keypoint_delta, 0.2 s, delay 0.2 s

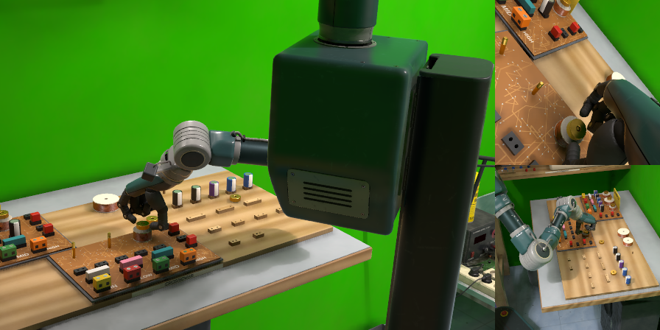R -180 661 1340, 0 100 0, -85 0 53, 22, tips 16 21 106, 17 72 108, 6 43 74, -10 41 66, -22 40 59. Base. Camera 705, 2 36 93, 100 -4 0

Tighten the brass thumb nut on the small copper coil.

R500504500496499502504499497t501502500i500499500m500500501r500500501l501499500 B500500500
